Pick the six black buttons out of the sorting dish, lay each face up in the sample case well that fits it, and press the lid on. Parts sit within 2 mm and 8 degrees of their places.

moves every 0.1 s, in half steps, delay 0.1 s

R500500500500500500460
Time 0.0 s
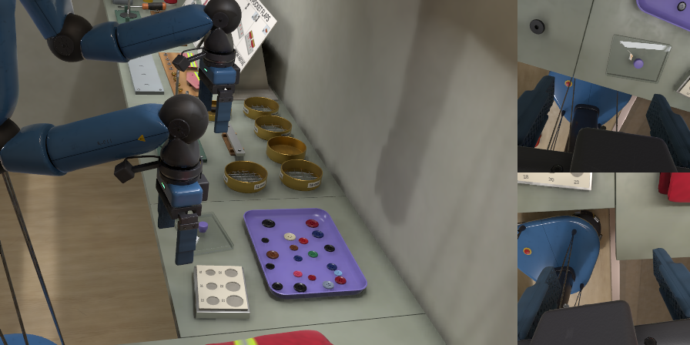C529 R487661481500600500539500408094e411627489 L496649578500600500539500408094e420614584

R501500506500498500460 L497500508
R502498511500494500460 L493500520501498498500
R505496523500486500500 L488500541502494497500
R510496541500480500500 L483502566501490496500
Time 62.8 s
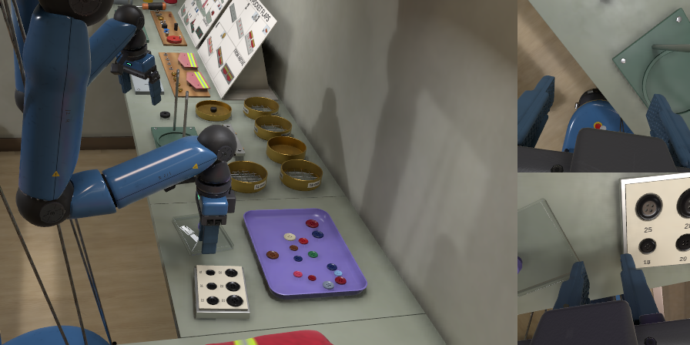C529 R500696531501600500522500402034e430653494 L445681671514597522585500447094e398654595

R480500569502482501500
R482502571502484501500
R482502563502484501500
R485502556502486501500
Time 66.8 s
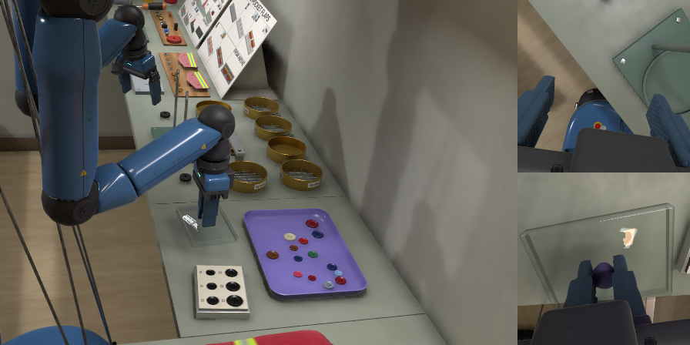C529 R499695547500600501535501406020e439654497 L445681671514597521585500447094e398654595

R516500443498512499500
R516500443497512500500
R517500441497512500500
R517500441498512499500
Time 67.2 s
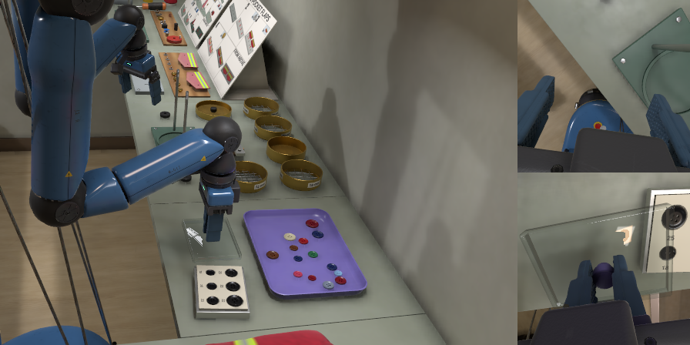C529 R503695534500600501526501403020e435654496 L445681671514597522585500447094e398654595

R515498440500512500500
R514498442500510500500
R514500442498510499500
R514502442498510499500
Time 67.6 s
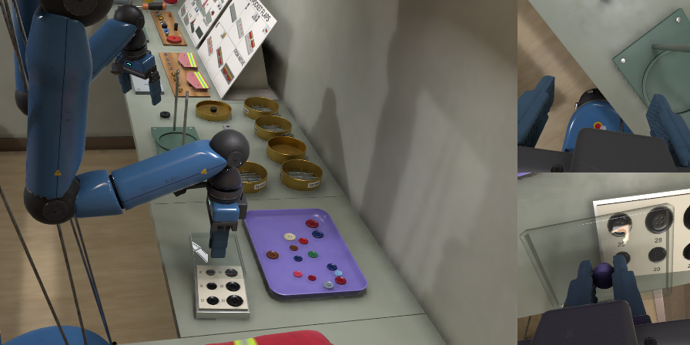C529 R506695521499600501517501401020e432654497 L445681671514597522585500447094e398654595

R515502444498508499500
R512512455
R507520469
R503520485
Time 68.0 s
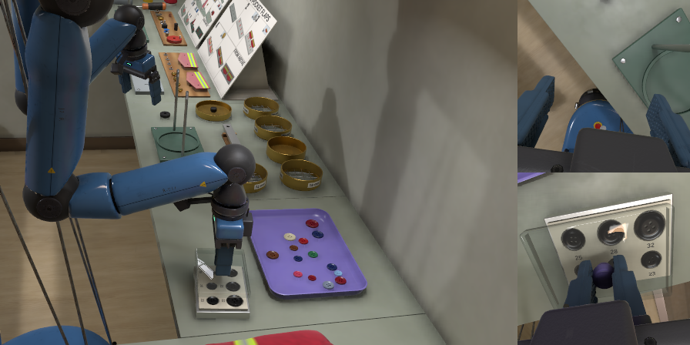C529 R510696509500600500512500401020e432654499 L445681671514597522585500447094e398654595

R501514496
R500508500
hold
hold
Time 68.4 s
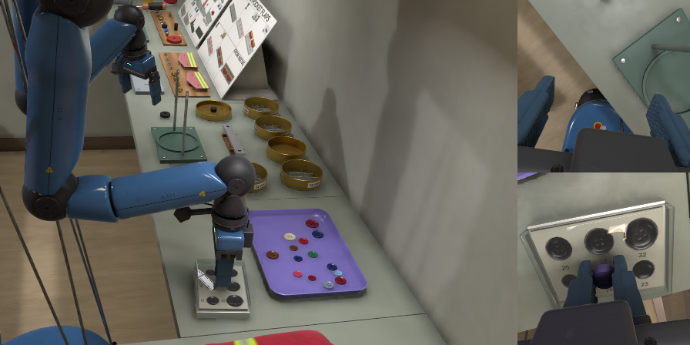C529 R510700507500600500512500401020e431653499 L445681671514597522585500447094e398654595

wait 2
R500500500
R500502500
R499504502
R497504500
R498504499
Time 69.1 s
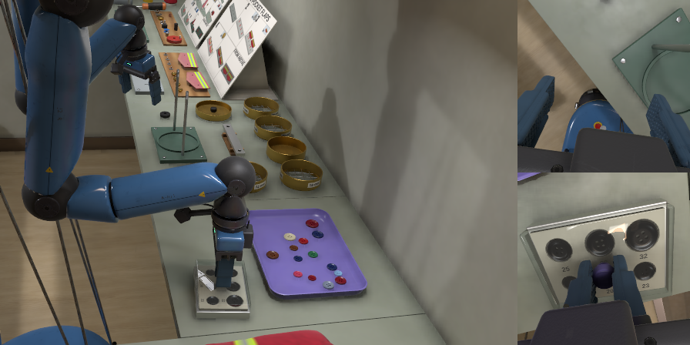C529 R510700507500600500512500401020e431653499 L445681671514597522585500447094e398654595

hold
hold
R500500500
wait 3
R500500500
R500502500
R500504500
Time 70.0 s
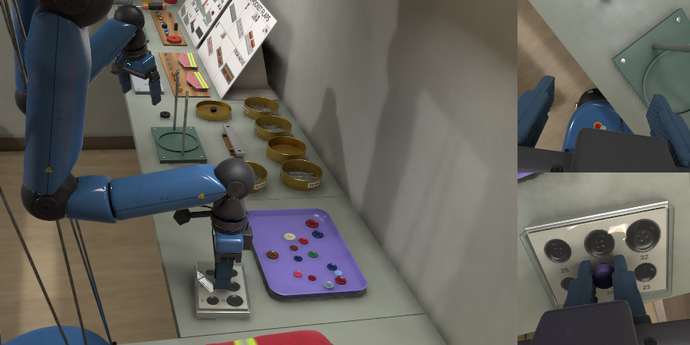C529 R510701507500600500512500401020e431653499 L445681671514597522585500447094e398654595

hold
R500506500
R500508500
R500510500
R500512500
R500514500
R500516500
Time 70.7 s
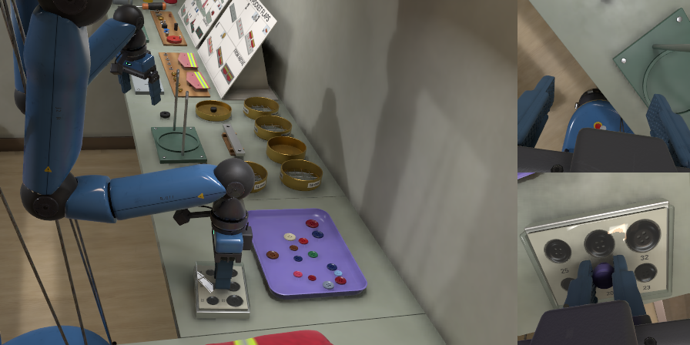C529 R510701507500600500512500401020e431653499 L445681671514597522585500447094e398654595

R500518500
R500518500
hold
hold
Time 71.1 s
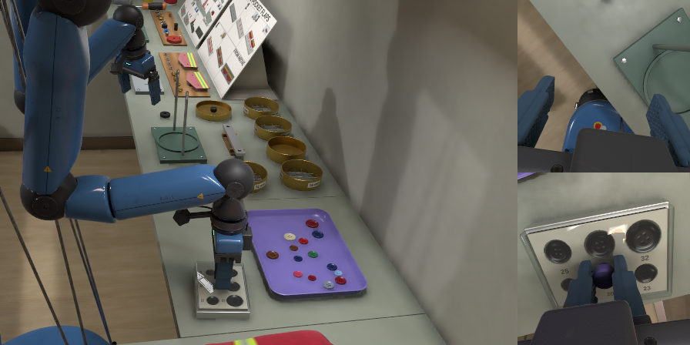C529 R510701507501600500512500401020e431653499 L445681671514597521585500447094e398654595

hold
R500520500
R500522500
hold
R500524500
R500526500
R500528500
hold
R500530500
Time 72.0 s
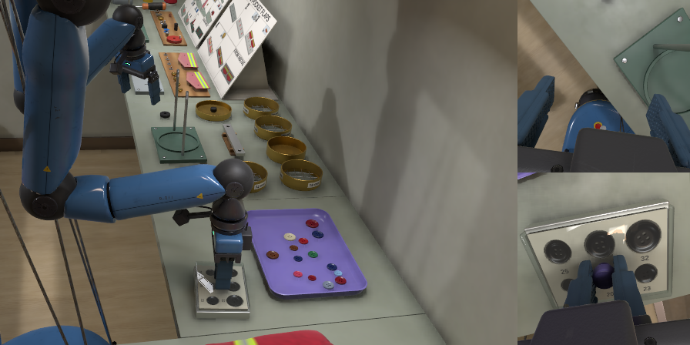C529 R510701507501600500512500401020e431653499 L445681671514597521585500447094e398654595

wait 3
R500528500
R500524500
R500522500
R500520500
R500516500
R500514500
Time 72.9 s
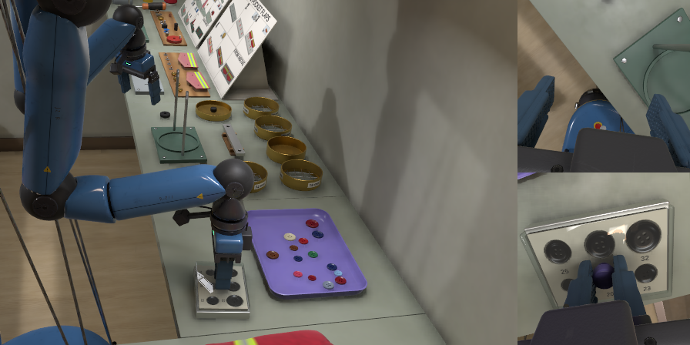C529 R510701507501600500512500401020e431653499 L445681671514597522585500447094e398654595

R500512500
R500508500
R500506500
R500504500
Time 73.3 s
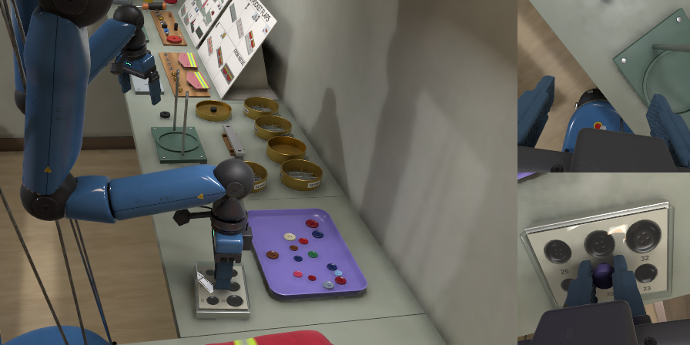C529 R510701507501600500512500401020e431653499 L445681671514597522585500447094e398654595

R500500500
R500498500
R500494500
R500492500
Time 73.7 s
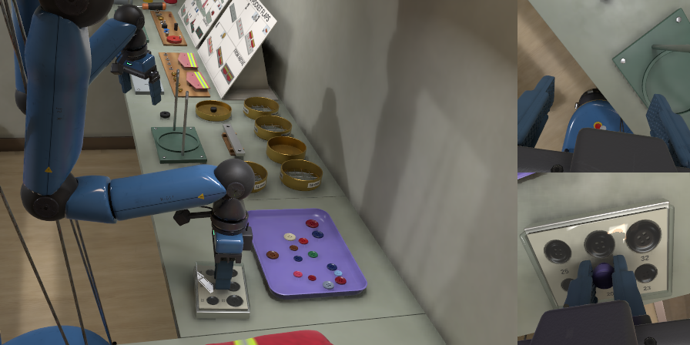C529 R510701507500600500512500401020e431653499 L445681671514597522585500447094e398654595

hold
hold
hold
R500496500
R500498500
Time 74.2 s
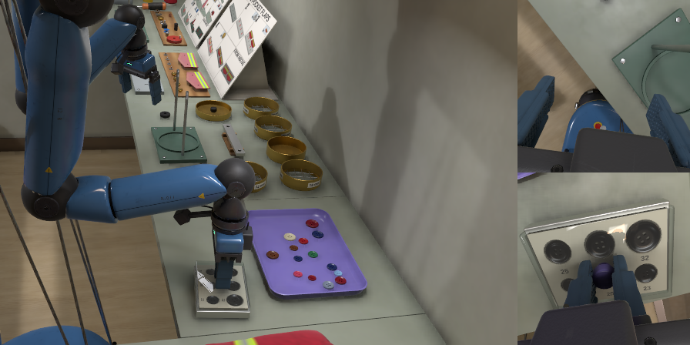C529 R510701507500600500512500401020e431653499 L446681671514597522585500447094e398654595

R500500500
R499500502
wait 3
R499500502500500500525
hold
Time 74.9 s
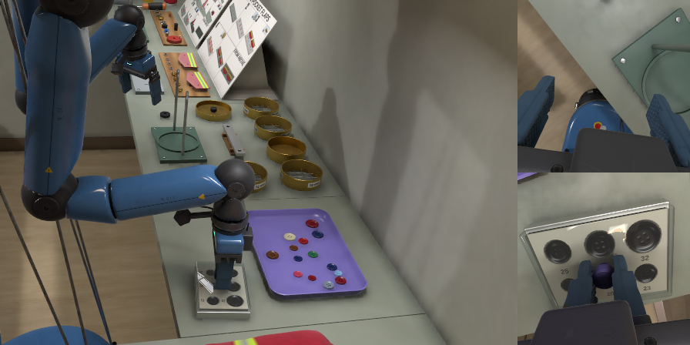C529 R510701507500600500512500401020e431653499 L446681671514597522585500447094e398654595

hold
hold
hold
hold
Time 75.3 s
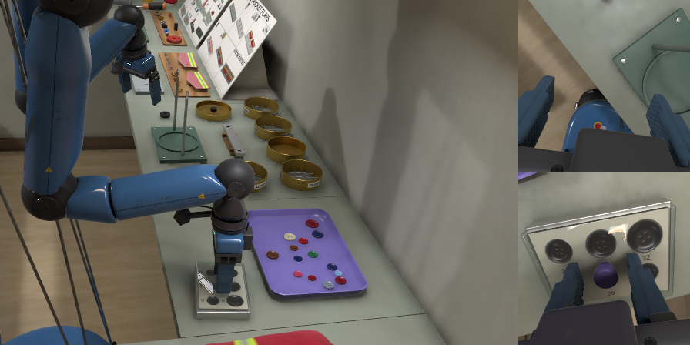C529 R510701507500600500512500401045e431653499 L445681671514597522585500447094e398654595

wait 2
R498496499
R498488499
R500476500
R501468498500500500540
R498466499500500500540
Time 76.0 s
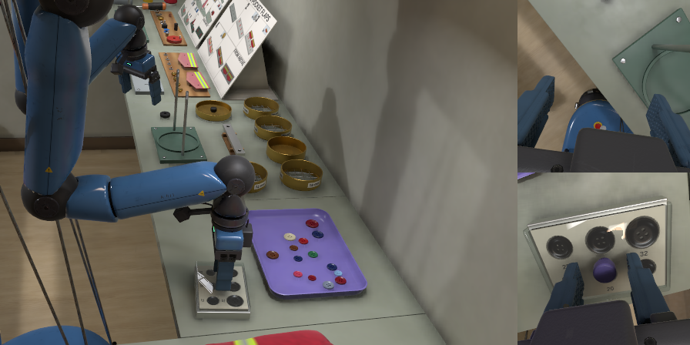C529 R510699507500600500512500401045e431653499 L445681671514597522585500447094e398654595

R497464498500500500540
R492466494502500501540
R489468492502500501540
R485474490500500500527
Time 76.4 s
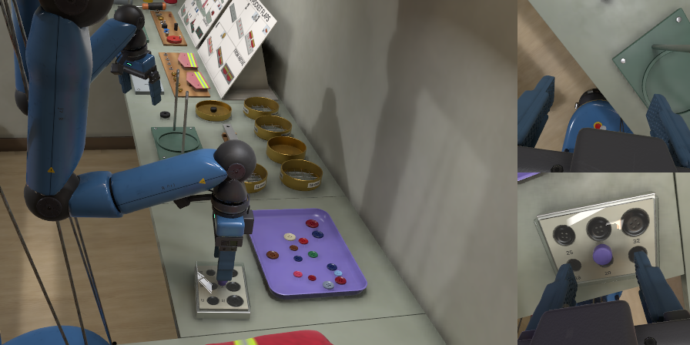C529 R509691506500600501512500401066e432654499 L445681671514597522585500447094e398654595

R485482490
R492492494
R500498497
hold
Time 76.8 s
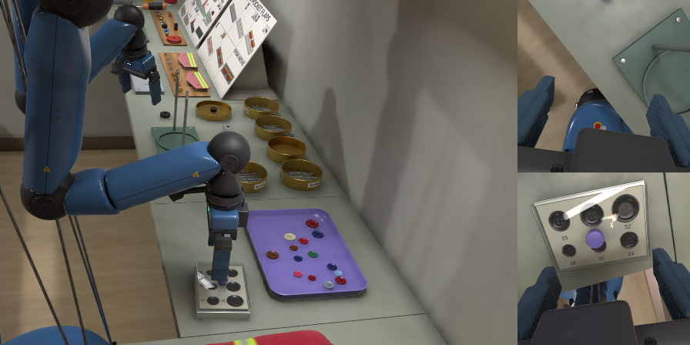C529 R506687505500600501512501401093e430653499 L445681671514597522585500447094e398654595

hold
hold
hold
hold
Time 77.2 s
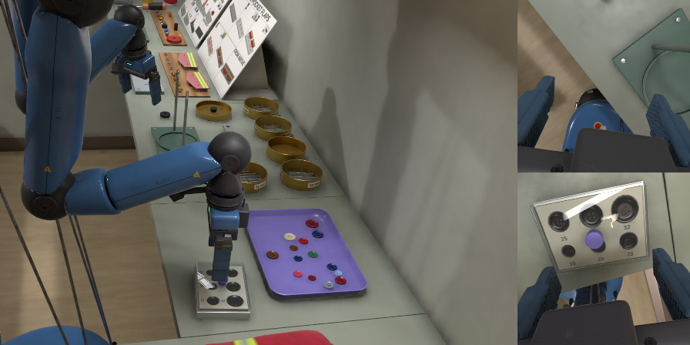C529 R507687504500600501512500401093e431653499 L445681671514597522585500447094e398654595

hold
hold
hold
hold
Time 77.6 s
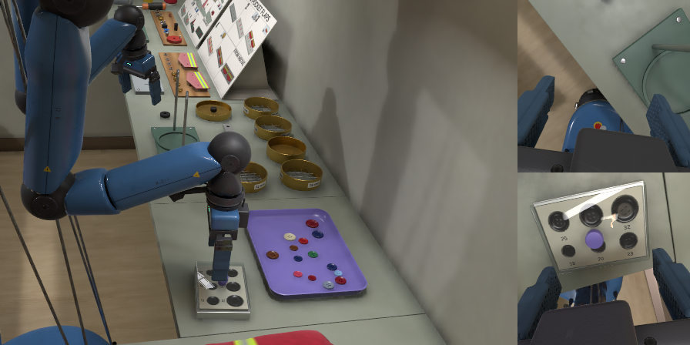C529 R507687504500600501512500401093e431653499 L445681671514597522585500447094e398654595

hold
hold
hold
hold
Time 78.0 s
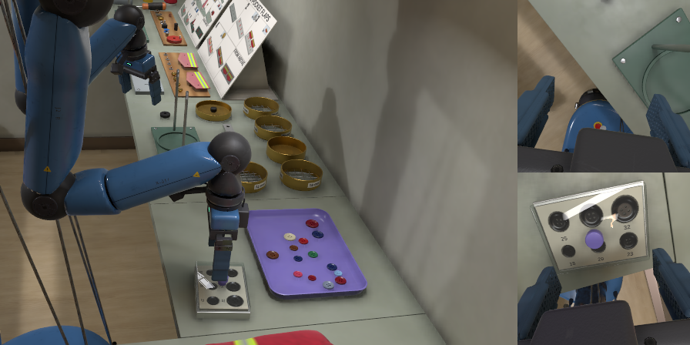C529 R507687504500600501512500401093e431653499 L445681671514597522585500447094e398654595

done
